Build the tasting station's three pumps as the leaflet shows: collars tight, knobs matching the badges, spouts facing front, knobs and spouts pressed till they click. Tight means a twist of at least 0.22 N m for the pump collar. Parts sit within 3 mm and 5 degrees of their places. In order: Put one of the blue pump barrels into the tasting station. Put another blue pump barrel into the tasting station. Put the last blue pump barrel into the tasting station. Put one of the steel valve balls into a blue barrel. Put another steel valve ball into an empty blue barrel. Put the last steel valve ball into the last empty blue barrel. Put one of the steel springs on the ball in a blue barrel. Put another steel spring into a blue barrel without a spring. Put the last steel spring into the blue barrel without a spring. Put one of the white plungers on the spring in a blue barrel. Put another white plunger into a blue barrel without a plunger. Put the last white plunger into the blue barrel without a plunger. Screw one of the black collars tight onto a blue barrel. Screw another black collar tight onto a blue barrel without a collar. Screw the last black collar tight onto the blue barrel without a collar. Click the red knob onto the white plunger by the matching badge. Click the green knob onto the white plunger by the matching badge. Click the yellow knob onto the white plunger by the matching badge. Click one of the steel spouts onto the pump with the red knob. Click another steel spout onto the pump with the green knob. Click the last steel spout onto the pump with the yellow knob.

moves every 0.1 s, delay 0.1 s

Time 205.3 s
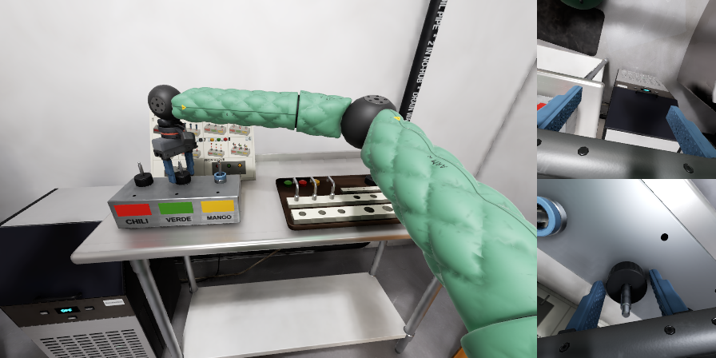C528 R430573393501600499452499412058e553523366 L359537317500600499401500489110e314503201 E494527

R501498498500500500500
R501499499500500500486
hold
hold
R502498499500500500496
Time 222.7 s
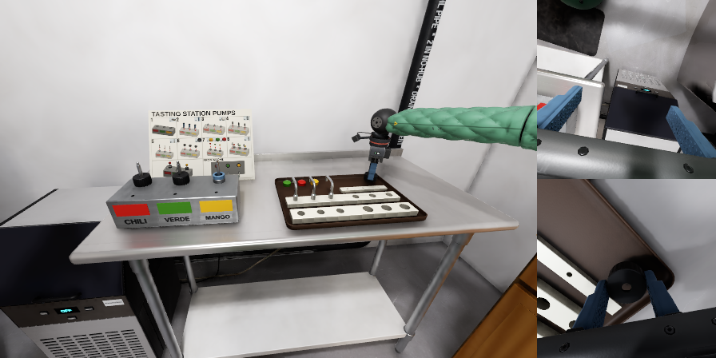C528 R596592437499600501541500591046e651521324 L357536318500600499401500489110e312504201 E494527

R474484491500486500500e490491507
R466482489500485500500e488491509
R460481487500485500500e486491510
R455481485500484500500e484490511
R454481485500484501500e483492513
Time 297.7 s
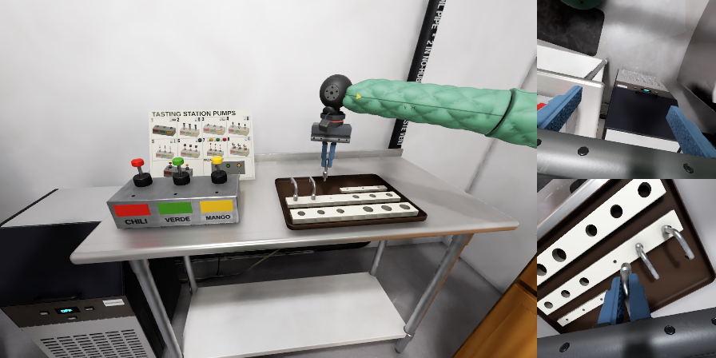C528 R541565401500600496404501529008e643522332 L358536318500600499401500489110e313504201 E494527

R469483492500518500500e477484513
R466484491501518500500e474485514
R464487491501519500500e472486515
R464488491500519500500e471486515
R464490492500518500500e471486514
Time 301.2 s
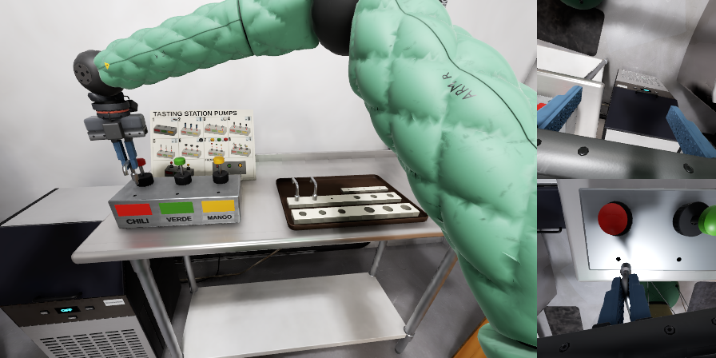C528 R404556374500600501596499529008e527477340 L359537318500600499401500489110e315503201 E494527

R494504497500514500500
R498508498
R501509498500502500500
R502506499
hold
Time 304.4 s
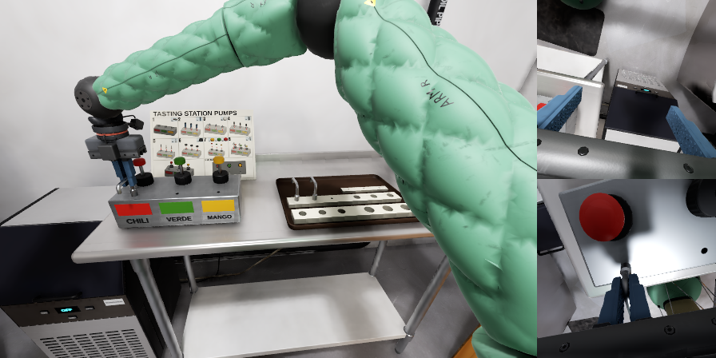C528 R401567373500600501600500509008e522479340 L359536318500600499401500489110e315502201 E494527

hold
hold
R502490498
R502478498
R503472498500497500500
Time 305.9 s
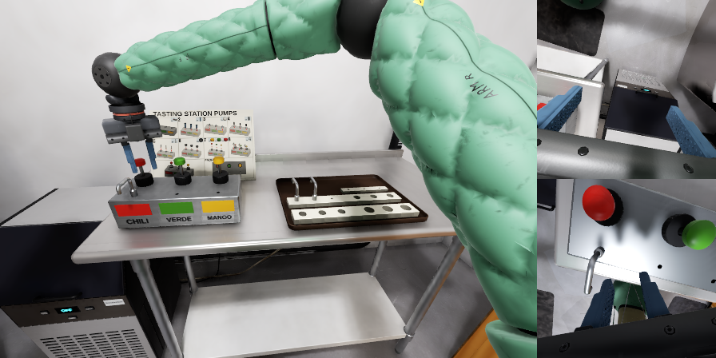C528 R415557373499600501581500559033e539479344 L359537318500600499401500489110e315503201 E494527

R537502503499481500500
R538504504499482500500
R538504504500482500500
R539504504500481500500e530512507
R539505504500481500500e530512506
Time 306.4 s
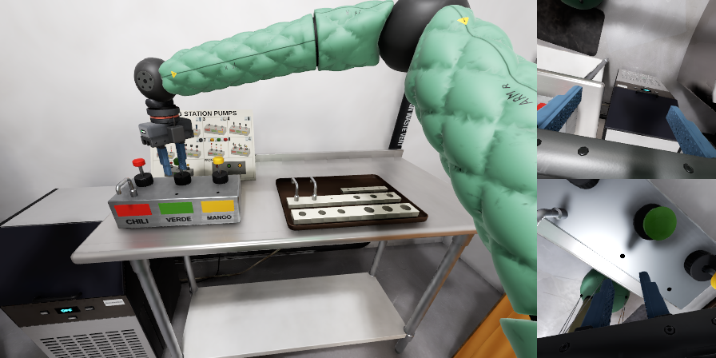C528 R435559375499600500555500584033e559484349 L359537318500600499401500489110e314503201 E494527

R539505504500481500500e530515506
R538504504499482500500
R538504506500481500500
R538505506500481500500
R537505506500482500500
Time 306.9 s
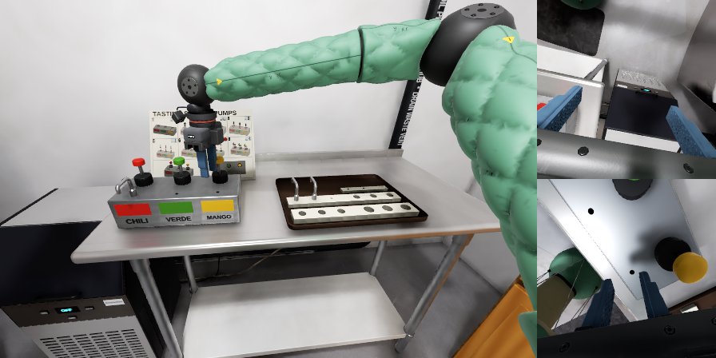C528 R456562378498600500520501598033e580490350 L358536318500600499401500489110e314503201 E494527

R538505506500481500500e528515501
R538506506500481500500
R538506506499481500500
R537506506499481500500
R538506508500481500500e526516497
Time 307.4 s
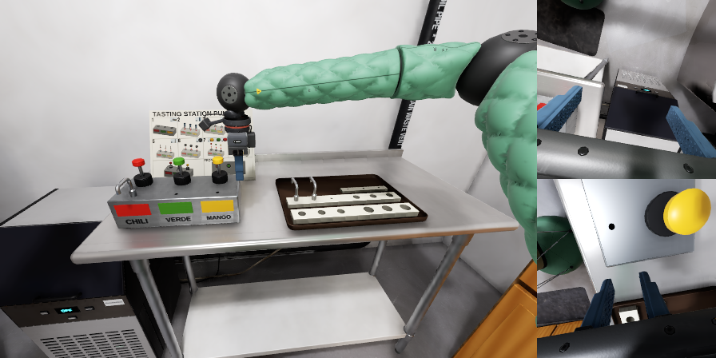C528 R476566381498600499484501599033e599499349 L358537318500600499401500489110e314503201 E494527

R537506508500482500500
R538506508500481500500
R538506509500481500500
R536505510500482500500e523515495
R536506510500481500500e522514494
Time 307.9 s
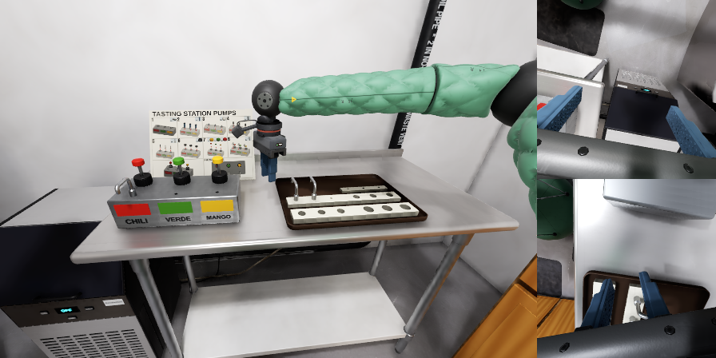C528 R497570386498600498450501586033e616508346 L358536318500600499401500489110e313503201 E494527

R536506510500481500500e521516494
R535506511500481500500e520517494
R532505512500481500500e517515495
R530504511499481500500e514514496
R528504510499482500500e512513496
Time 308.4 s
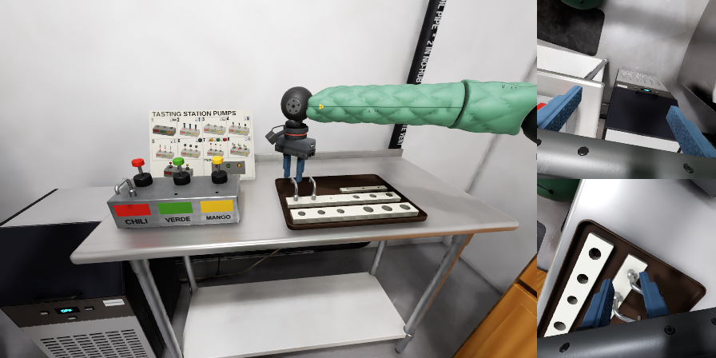C528 R517574394499600497420501560033e632517340 L358537318500600499401500489110e313504201 E494527

R525504510500481500500e510512497
R522503509500481501500e508511498
R519502507500482501500
R517502506500482500500
R513501505500481500500
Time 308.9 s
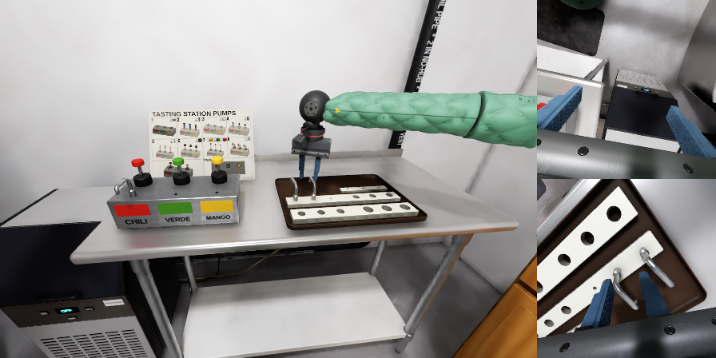C528 R529576399499600496405500531033e637521337 L358537318500600499401500489110e313504201 E494527

R510501504500482501500
R508501503500482501500
R506500502500482500500e498504503
R504499501500486500500e497501503
R502499499500493500500
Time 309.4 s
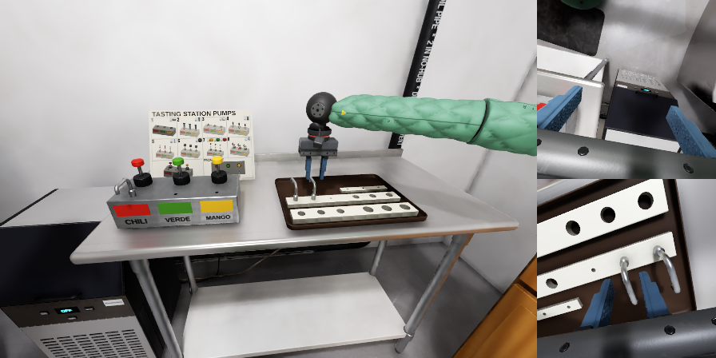C528 R534577401500600495400500495033e640525336 L358537318500600499401500489110e313504201 E494527

hold
hold
hold
R502505499
R502511499
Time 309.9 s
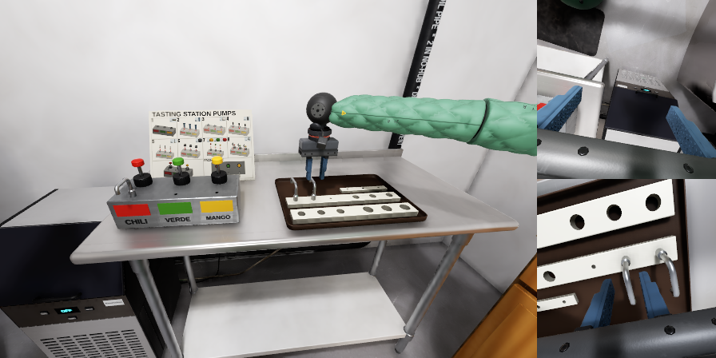C528 R534578402500600495401500489033e640525336 L358537318500600499401500489110e313504201 E494527

R501515499
R501514499
R501513499
R501510499
R501506498
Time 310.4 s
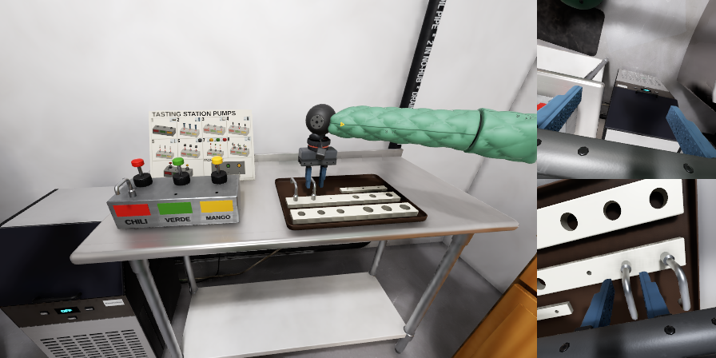C528 R534586402500600495401500489033e640528337 L358537318500600499401500489110e313504201 E494527

R501503498
R501501499
hold
hold
R501499499500500500466
hold
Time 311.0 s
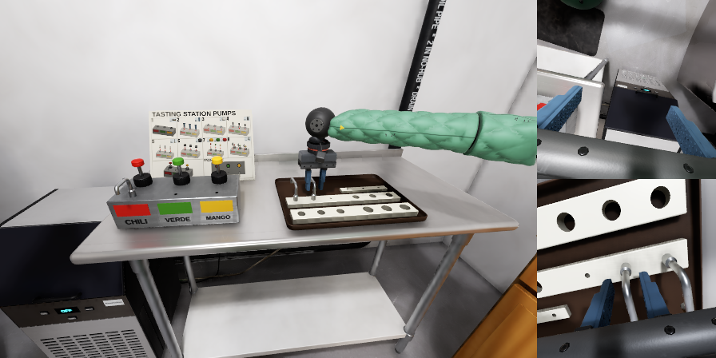C528 R534587401500600495401500489033e641529337 L358537318500600499401500489110e313504201 E494527

hold
hold
R501496499
R501486499e496493501
R501474500500501501500e496489500
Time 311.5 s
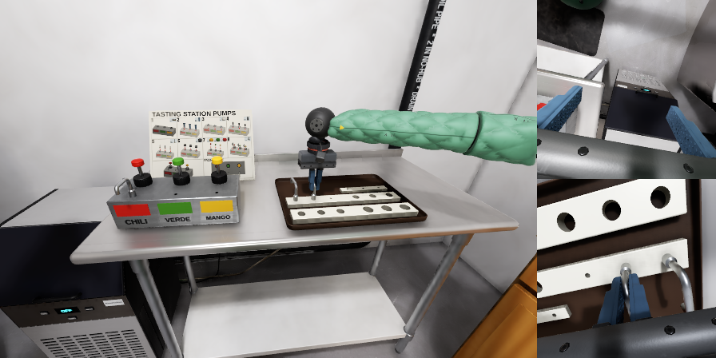C528 R534587401500600495401500489008e641529337 L358537318500600499401500489110e313504201 E494527

R500470499500508500500e494487501
R498473499500515499500
R495477498501518499500
R493479497501518500500
R490481497500518500500
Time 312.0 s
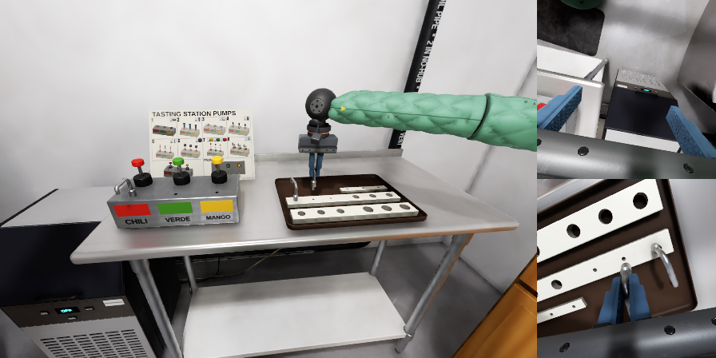C528 R533574401500600496400501508008e639522336 L358536318500600499401500489110e313504201 E494527

R487482496500519500500
R485483495500519499500e485487507
R483484494501518499500e483485507
R480485493501518500500e482487508
R478486493500519500500e480488509
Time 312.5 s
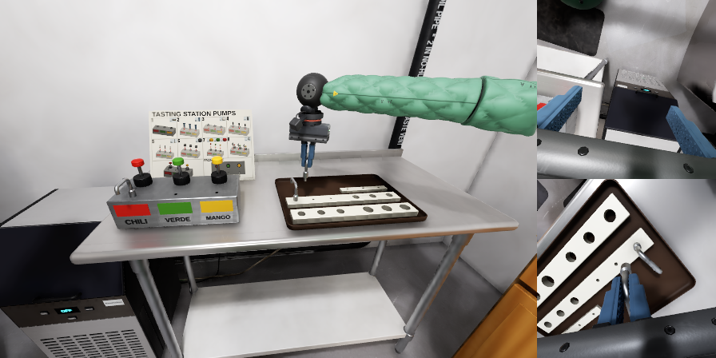C528 R524565399500600496410501543008e633515338 L358537318500600499401500489110e313504201 E494527

R477486493500519500500e479487509
R475488492501518500500
R474489491501518500500
R473489491500519500500
R472491491500519500500e473486509
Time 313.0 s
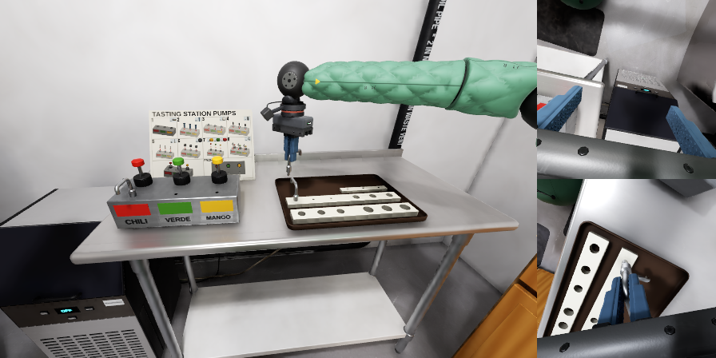C528 R508558395499600497433501575008e621505342 L358537318500600499401500489110e313504201 E494527

R472493491500518500500
R472493491501518500500
R472493492501519500500
R472494491500519500500
R472495491500519500500e470487507
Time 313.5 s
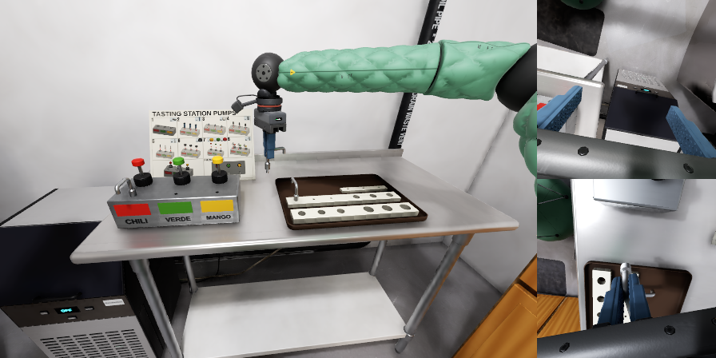C528 R493554391499600498461501592008e611499344 L358536318500600499401500489110e313503201 E494527

R471495491501519500500e469486506
R471495490501518500500e469488506
R471497490500519500500e469490506
R471497491500519500500e468490505
R472497491501518500500e468490504
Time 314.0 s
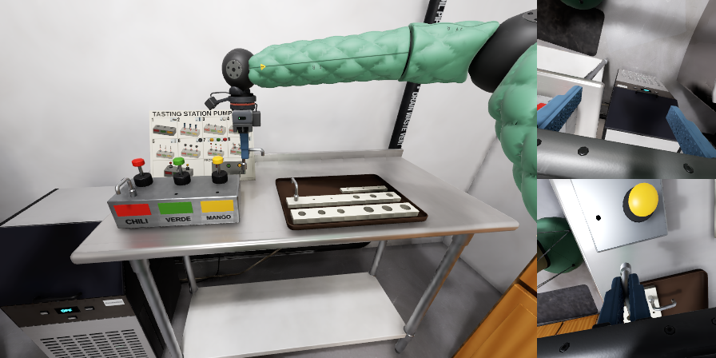C528 R476553387500600499497501600008e597491346 L358537318500600499401500489110e314503201 E494527

R472498491501519500500e468490504
R472499491500519500500e467491504
R471499491500519500500
R471499491501519500500
R472499491501518500500
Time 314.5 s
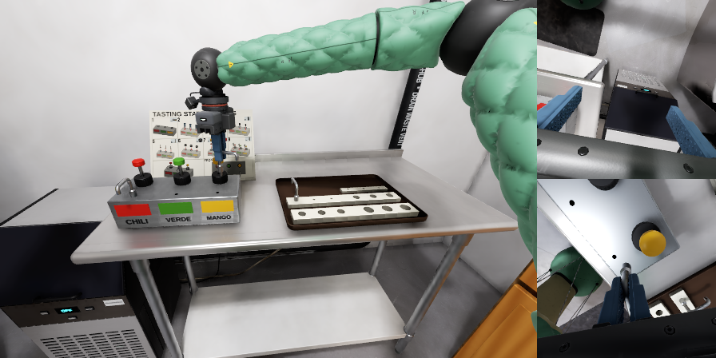C528 R460553383500600499533501594008e581484346 L358537318500600499401500489110e314503201 E494527

R474500491500519501500
R476500492500519501500
R478499492501519500500e468492497
R479499492501518500500e469491496
R481499493500519500500e471493497
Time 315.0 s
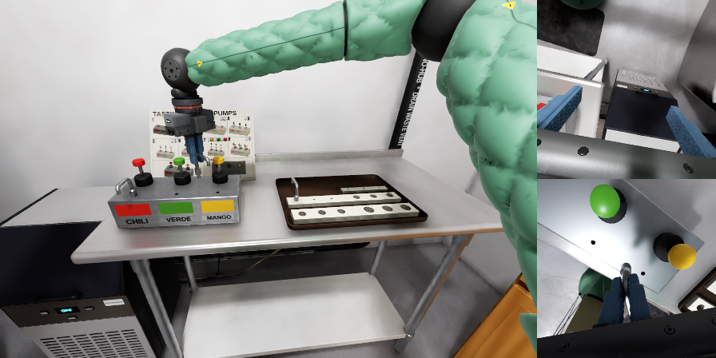C528 R445554379500600500565500576008e567478344 L359537318500600499401500489110e314503201 E494527

R483500494500519500500
R485501494501518500500
R487501495501518500500
R488500496500518501500
R490500496500519501500
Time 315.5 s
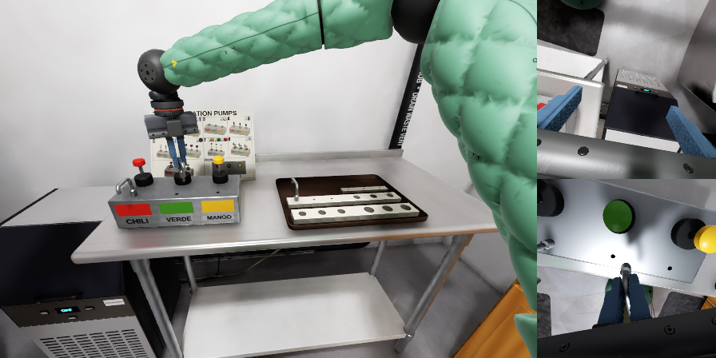C528 R435555376501600501587499549008e556473341 L359537318500600499401500489110e314503201 E494527

R492500496500519500500
R494500497501517500500
R495501498501516500500
R497504497500514500500
R499508498500508500500
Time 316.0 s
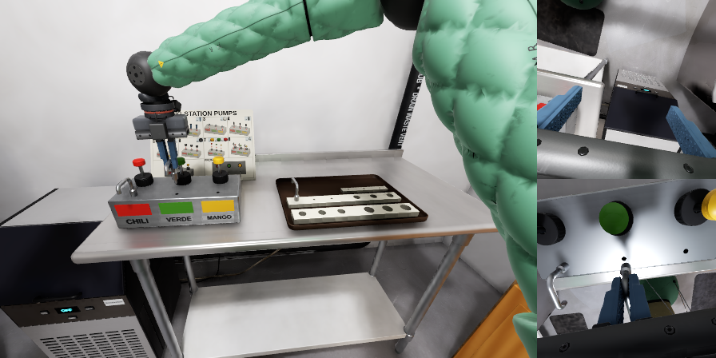C528 R430556376501600501599499513008e548469337 L359537318500600499401500489110e314503201 E494527

R501509499e489505503
R502505499
R501500499
hold
hold
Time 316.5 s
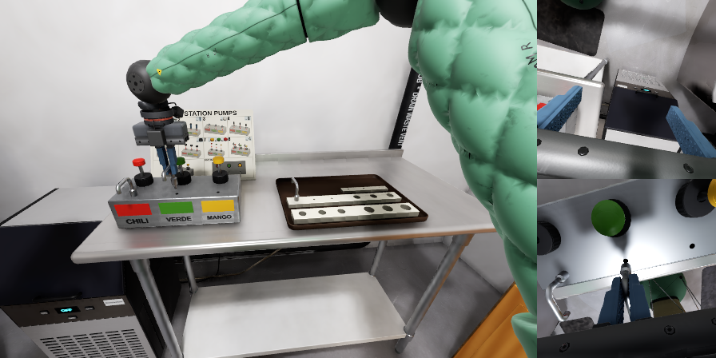C528 R430560375501600501600499509008e547469337 L359536318500600499401500489110e314503201 E494527

R502503499
R502507499
R501507499500500501500
R501505499
R502505499
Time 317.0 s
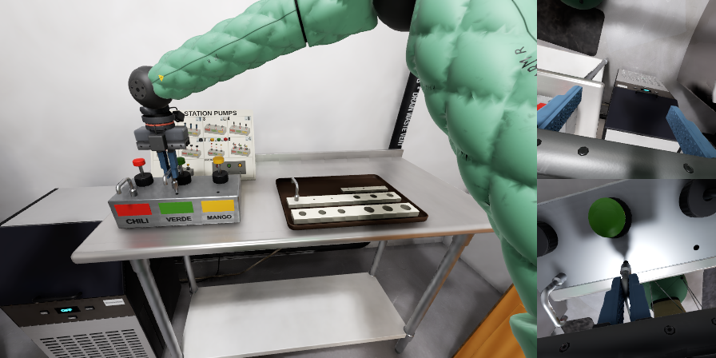C528 R430563375500600501600500509008e547470338 L359537318500600499401500489110e314503201 E494527

R502505499
hold
hold
hold
R501502499
R501506499
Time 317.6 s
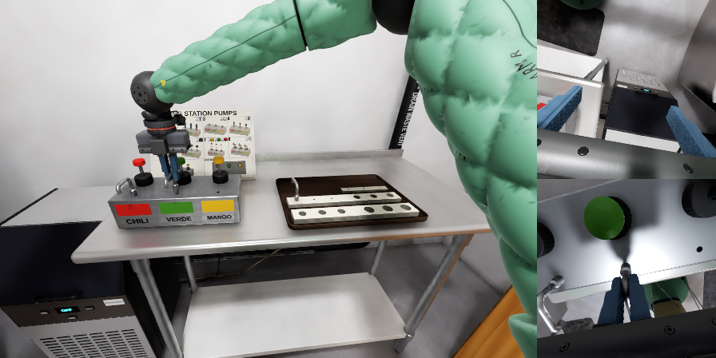C528 R430565375500600501600500509008e548471339 L359537318500600499401500489110e314503201 E494527

R501507498
R501504498
R501502499
R502502499
hold
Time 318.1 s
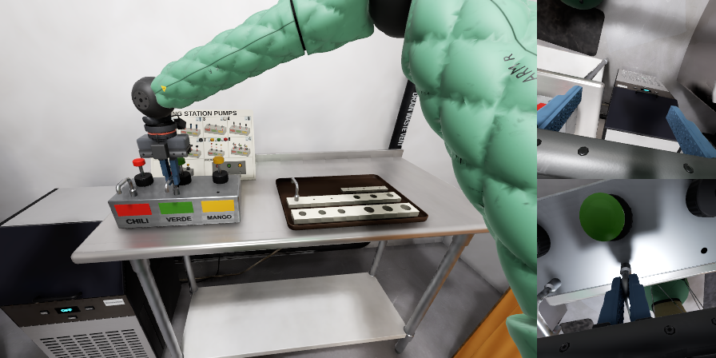C528 R430567375500600501600500509008e547472340 L359537318500600499401500489110e314503201 E494527

hold
R502503499500500500525
hold
hold
hold
R501498499
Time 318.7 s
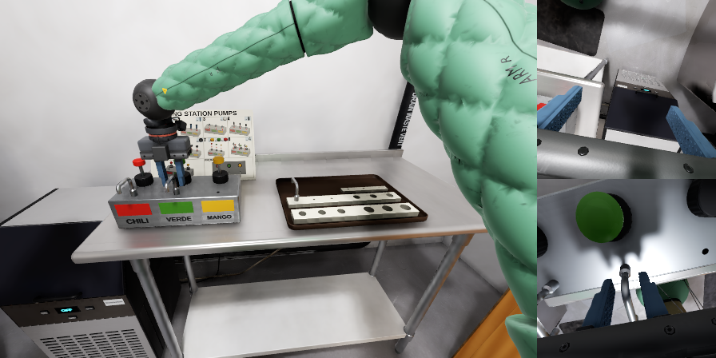C528 R430569376500600501600500509033e547472340 L359537318500600499401500489110e314503201 E494527

hold
R501490498
R501479498
R502474499500497500500
R503476499500493500500
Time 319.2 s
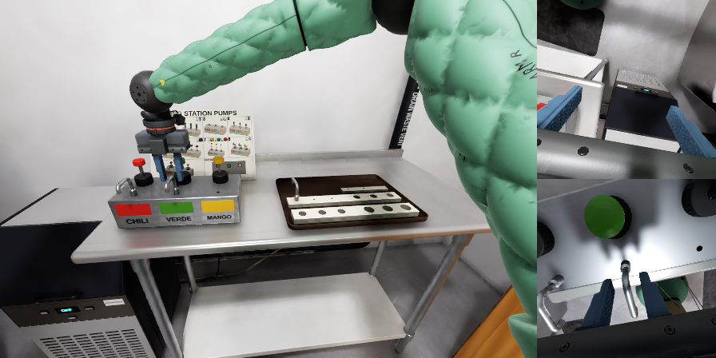C528 R430562375500600501599500511033e548470338 L359537318500600499401500489110e314503201 E494527

R505483499500488500500
R506489500500484500500
R508494500500482500500e503509508
R510496500500481500500
R513496499500481500500
